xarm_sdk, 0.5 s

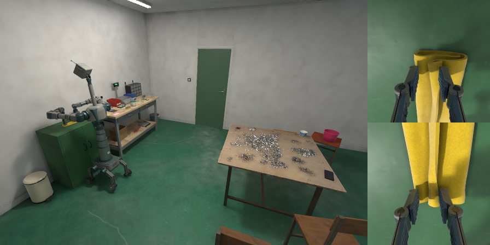R 544 -94 936, 1 -1 -100, 100 -7 1, 30. L 550 106 941, -1 -1 -100, 100 -5 0, 30. Base. Camera -1896 1628 1958, 33 -86 -39, -93 -36 1
right.set_servo_cartesian([543.5, -93.7, 936.0, 179.6, 0.3, 85.9])
right.set_gripper_position(263)
left.set_servo_cartesian([549.8, 106.3, 940.7, -179.7, 0.7, 87.3])
left.set_gripper_position(264)
base.move(0.0, 0.0, 0.0)

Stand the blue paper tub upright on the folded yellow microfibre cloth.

right.set_servo_cartesian([496.7, -95.8, 963.0, 179.8, 0.3, 85.9])
left.set_servo_cartesian([496.7, 114.5, 976.3, -179.4, 0.6, 104.2])
left.set_gripper_position(302)
base.move(0.1, 0.0, 0.0)
